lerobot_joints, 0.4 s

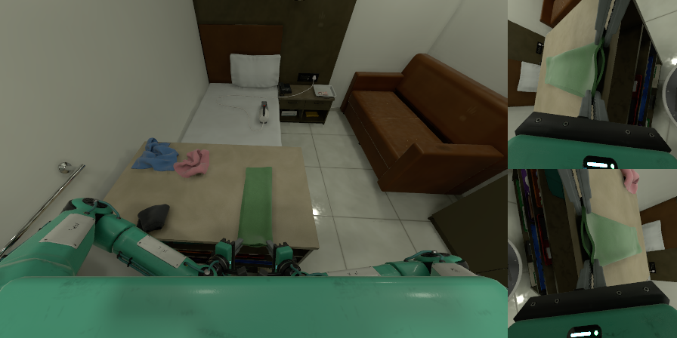R joints 24 41 -98 132 -33 -75 7, 319 -58 836, 73 33 -60, 64 -3 77, 5. L joints 51 36 -124 132 -28 -78 23, 325 53 837, 68 -41 -60, -65 4 -76, 5. Torso joints 718. Base. Head 0 50. Camera 130 0 1505, 64 0 -77, 0 -100 0
{"right_j1.pos": 24.1, "right_j2.pos": 40.6, "right_j3.pos": -98.0, "right_j4.pos": 131.7, "right_j5.pos": -33.4, "right_j6.pos": -74.6, "right_j7.pos": 7.0, "right_grip.pos": 5, "left_j1.pos": 50.6, "left_j2.pos": 35.5, "left_j3.pos": -123.9, "left_j4.pos": 131.9, "left_j5.pos": -27.9, "left_j6.pos": -77.6, "left_j7.pos": 23.1, "left_grip.pos": 4, "t1.pos": 718.1, "forward.pos": 0.0, "left.pos": 0.0, "turn_left.pos": 0.0, "pan.pos": 0.0, "tilt.pos": 50.0}

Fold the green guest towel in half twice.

{"right_j1.pos": 30.2, "right_j2.pos": 41.4, "right_j3.pos": -91.5, "right_j4.pos": 139.4, "right_j5.pos": -8.5, "right_j6.pos": -78.0, "right_j7.pos": 2.8, "right_grip.pos": 0, "left_j1.pos": 59.0, "left_j2.pos": 37.4, "left_j3.pos": -117.9, "left_j4.pos": 138.8, "left_j5.pos": -3.5, "left_j6.pos": -73.6, "left_j7.pos": 20.4, "left_grip.pos": 0, "t1.pos": 719.0, "forward.pos": 0.0, "left.pos": 0.1, "turn_left.pos": 0.0, "pan.pos": 0.0, "tilt.pos": 49.9}
